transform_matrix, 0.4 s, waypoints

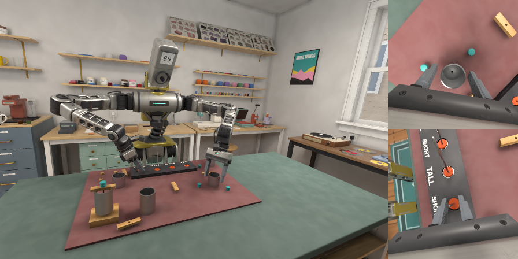R 372 -138 881, -1 50 -87, 100 1 0, 25. L 564 159 890, 16 -26 -95, -86 -51 0, 71. Base. Camera 1206 -222 1269, -90 38 -22, 38 92 6
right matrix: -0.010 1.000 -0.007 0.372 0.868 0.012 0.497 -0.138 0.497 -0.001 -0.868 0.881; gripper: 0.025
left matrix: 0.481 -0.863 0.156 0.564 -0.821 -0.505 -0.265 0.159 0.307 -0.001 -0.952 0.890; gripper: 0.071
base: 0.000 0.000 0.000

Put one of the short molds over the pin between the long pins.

right matrix: -0.007 1.000 -0.001 0.372 0.864 0.007 0.504 -0.138 0.504 0.003 -0.864 0.881; gripper: 0.020
left matrix: 0.481 -0.863 0.156 0.564 -0.821 -0.506 -0.265 0.159 0.307 -0.001 -0.952 0.890; gripper: 0.045
base: 0.000 0.000 0.001
